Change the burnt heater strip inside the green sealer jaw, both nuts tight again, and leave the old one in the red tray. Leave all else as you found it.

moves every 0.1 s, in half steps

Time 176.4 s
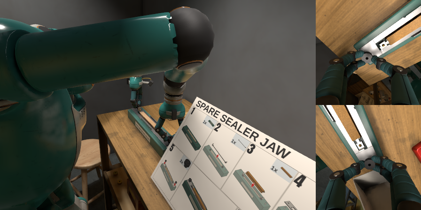C525 R515605398500600500600500499013t500485644i512515645m488515645e510511332 L476604467500600501472501404013t500514644i512482646m488487645e417541512

R502498499500616500500e494482510 L499498498500620500500m500525487
R502498499500616500500 L499498498500620500500
R504498498500616500500 L501496497498620501500
R504498498500616500500e495480512 L500496496498620501500
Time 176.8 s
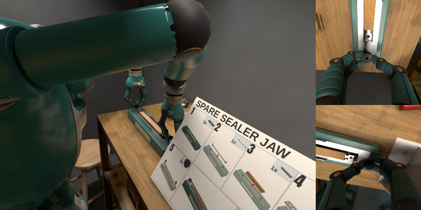C525 R515605399500600500565500424013t500485644i512515645m488515645e509508335 L476604467500600501408501462013t500515644i512483646m488487645e417539512

R504498498500606500500 L500496496498612501500
R501498497502566499500 L500496496500572500500
R501496497502524499500
hold
